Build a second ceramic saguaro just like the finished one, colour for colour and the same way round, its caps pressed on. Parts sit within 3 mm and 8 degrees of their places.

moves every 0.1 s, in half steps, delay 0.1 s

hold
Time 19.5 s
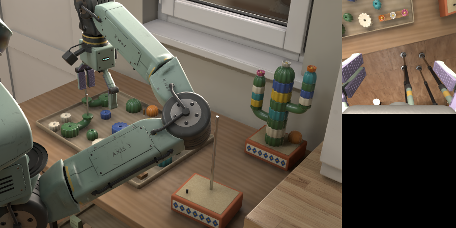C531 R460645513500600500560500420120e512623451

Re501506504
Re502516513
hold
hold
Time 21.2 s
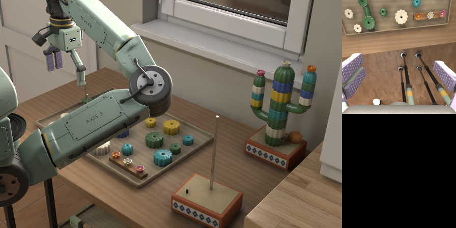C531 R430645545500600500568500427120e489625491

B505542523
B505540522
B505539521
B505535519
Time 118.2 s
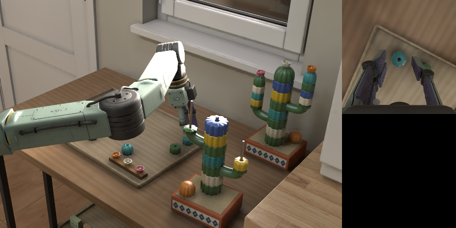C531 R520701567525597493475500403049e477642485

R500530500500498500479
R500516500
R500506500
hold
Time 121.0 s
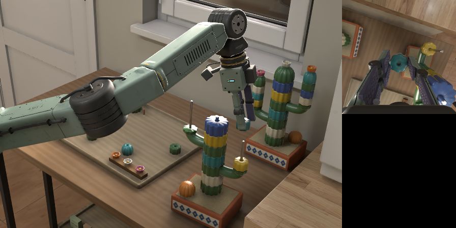C531 R550652503524597490462500408034e467621457

R498460428500506500500
R500470446
R500486470
R499494489
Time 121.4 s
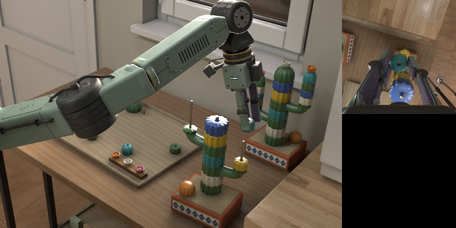C531 R550642486523597490459500409034e463617450

hold
hold
hold
hold
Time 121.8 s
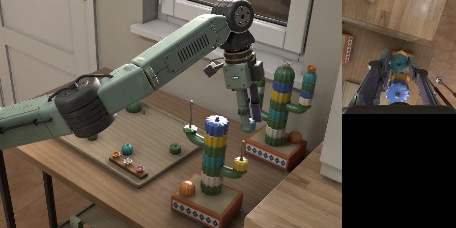C531 R550642486523597489459500409034e463616450

R494512497500502500500
R490526493
R491530492
R494524495
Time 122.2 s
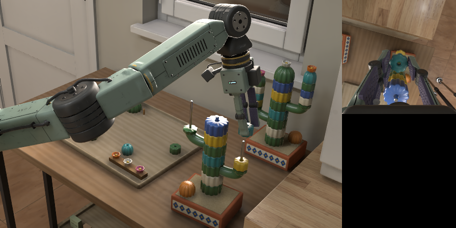C531 R548646485523597489458500409034e462618447

R497520497
R499516499
R500514500
R500512500
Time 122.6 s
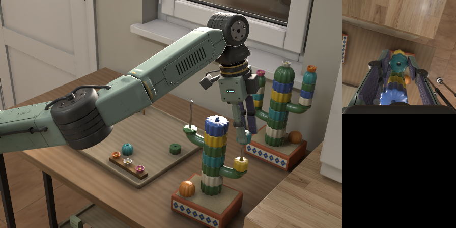C531 R548650485523597489458500409034e462620445

hold
R500502500
hold
hold
R500516500
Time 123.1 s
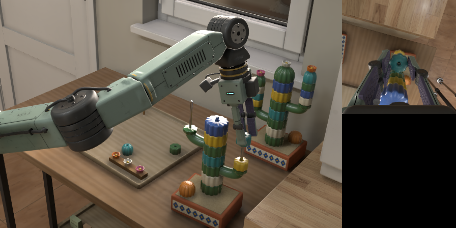C531 R548651485523597489458500409034e462620444

R500534500
R499546499
R499546499
R500538500
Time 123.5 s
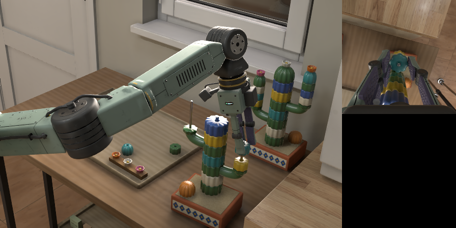C531 R548658484523597489458500409034e462623442

R500528500500500500515
R500514500
hold
R500500500
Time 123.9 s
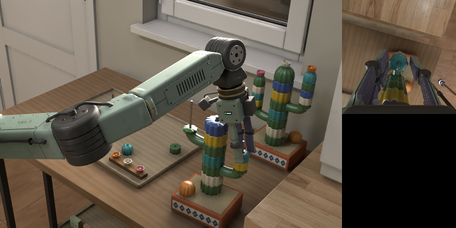C531 R548663484523597489458500409049e462626440

hold
hold
R499478501
R497452503
R489426509
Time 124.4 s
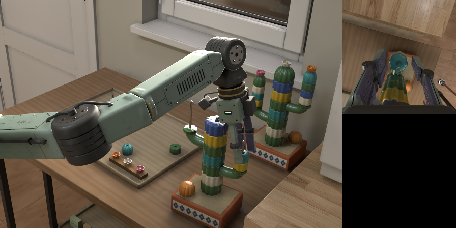C531 R548662485523597489458500409049e462625441

R481410515500498503500
R466408529502498504500e497464530
R453414541502498504500e503480527
R441430554502498504500e504488520
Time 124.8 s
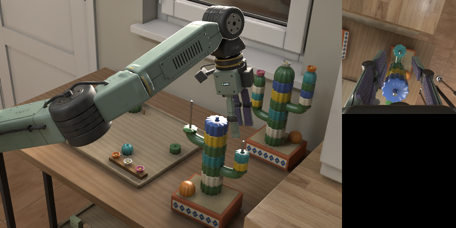C531 R542642489522597490459500409049e461617447

R431446562502498504500e502490515
R423466568502498504500e501490511
R417480571500498506500e502496510
R416492572500496506500
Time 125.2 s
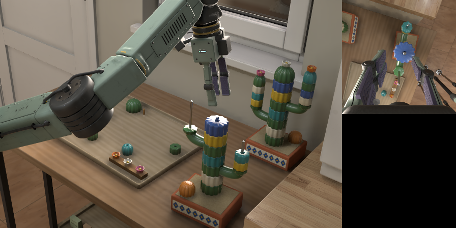C531 R527632503520598492460500408049e461615449

R417502574
R417510574502498504500
R417514571503498506500
R416520572503496506500
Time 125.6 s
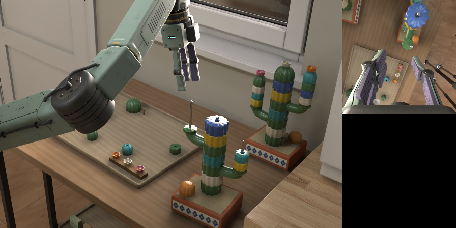C531 R509632518518598493462500407049e462614452

R419524572502498507500e504492522
R419528572502498507500e499482526
R420528571502498504500
R419530569502496504500
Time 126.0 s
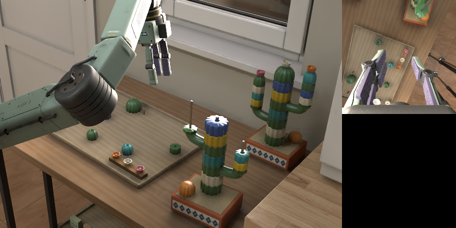C531 R491637533514599494464499407049e463611457

R419534569503496506500
R420536571503498506500
R420538571503498506500e520512553
R421538569503498506500
